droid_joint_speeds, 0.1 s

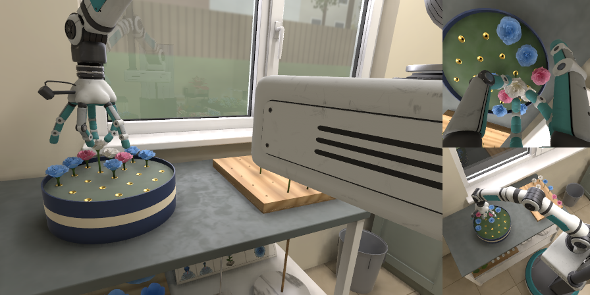R joints -19 57 66 1 57 60, 702 231 176, 1 1 -100, 75 -66 -1, 38, tips 0 -26 146, 91 -29 145, 15 22 147, -16 22 146, -89 -29 145. Torso joints 767. Base. Camera 8 370 347, 76 -59 -28, -61 -79 3

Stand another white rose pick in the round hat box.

[0.00, 0.04, -0.01, 0.00, -0.03, 0.00, 0.86, 0.000, 0.000, 0.000, 0.000, 0.000, 0.000, 0.000, 0.000, 0.000, 0.000, 0.000, 0.000, 0.000, 0.000, 0.000, 0.000, 0.000, 0.000, 0.00]
